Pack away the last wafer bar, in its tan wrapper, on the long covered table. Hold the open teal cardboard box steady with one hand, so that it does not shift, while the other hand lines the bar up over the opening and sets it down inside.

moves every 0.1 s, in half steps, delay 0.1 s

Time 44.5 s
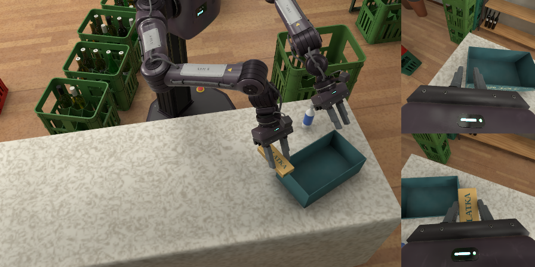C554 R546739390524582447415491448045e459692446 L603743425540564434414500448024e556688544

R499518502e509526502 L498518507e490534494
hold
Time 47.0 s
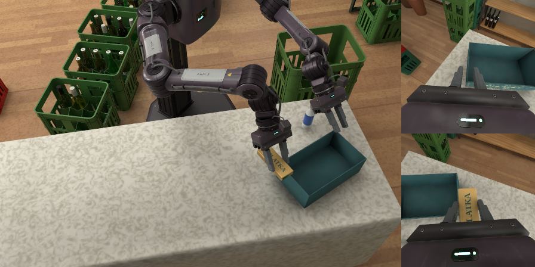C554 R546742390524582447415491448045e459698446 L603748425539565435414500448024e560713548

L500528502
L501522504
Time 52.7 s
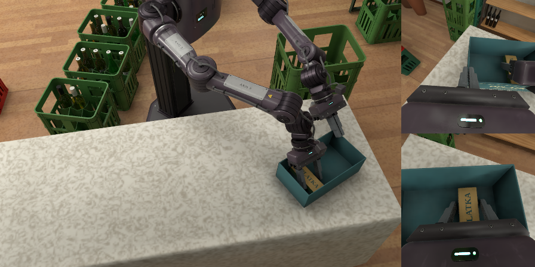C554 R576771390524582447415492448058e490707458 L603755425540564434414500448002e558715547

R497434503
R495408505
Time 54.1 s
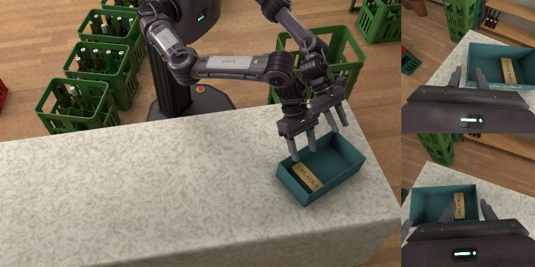C554 R564734393524582447415492449058e478692452 L602745427540564434414500448032e562714550

L486438526
L492460516
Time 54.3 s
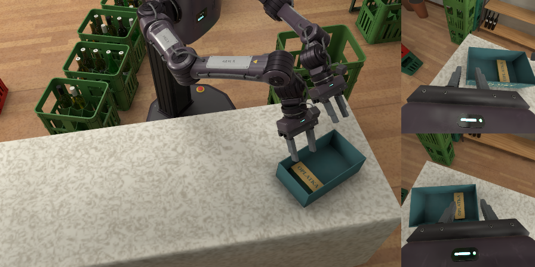C554 R564734393524582447415492449058e478692452 L600736430540564434414500448032e565714552

L496482509
L497492505
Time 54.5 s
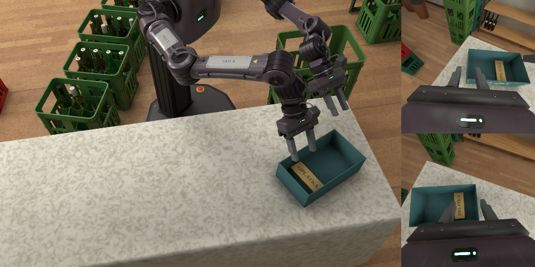C554 R564734393524582447415492449058e478692452 L600732431540564434414500448032e566713552

hold
hold
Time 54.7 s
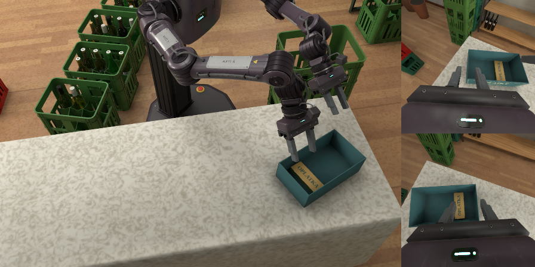C554 R564734393524582447415492449058e478692452 L599731431540564434414500448032e566713552

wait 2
R500498502 L498500500
hold
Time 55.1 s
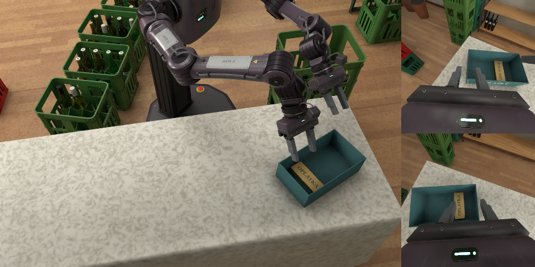C554 R564734393524582447415492449058e478692452 L599731431540564434414500448032e566713552

hold
R499496504
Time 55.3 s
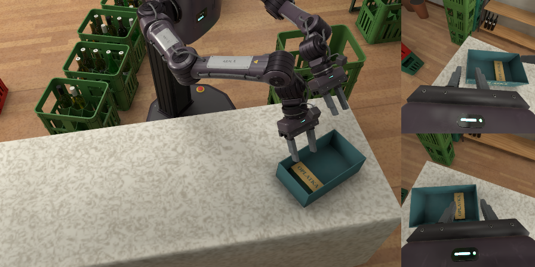C554 R564734393524582447415492448058e479692452 L599731431540564434414500448032e565713552

hold
hold
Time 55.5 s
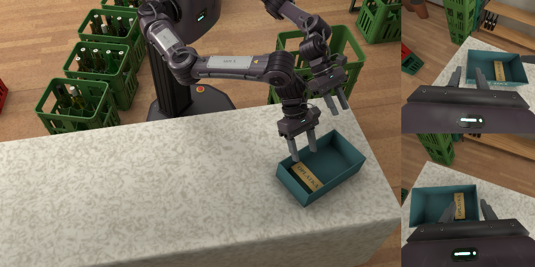C554 R564733393524582447415492448058e479692452 L599731431540564434414500448032e565713552

hold
hold
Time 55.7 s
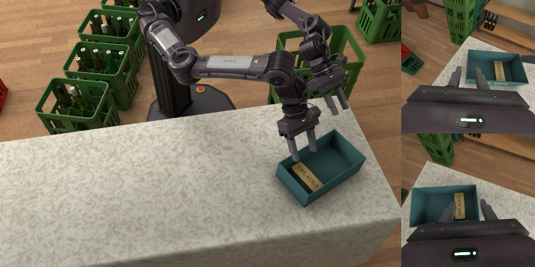C554 R564733393524582447415492449058e479692452 L599731431540564434414500448032e565713552

hold
hold
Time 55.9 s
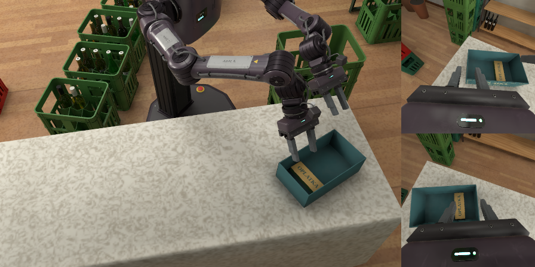C554 R564733393524582447415492449058e479692452 L599731431540564434414500448032e565713552

hold
hold
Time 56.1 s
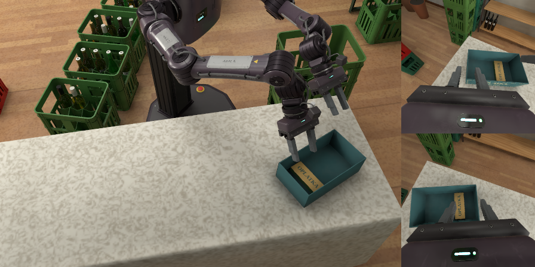C554 R564733393524582447415492449058e479692452 L599731431540564434414500448032e565713552

hold
hold
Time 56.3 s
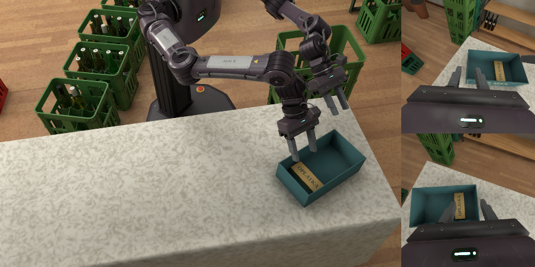C554 R564733393524582447415492449058e479692452 L599731431540564434414500448032e565713552

done
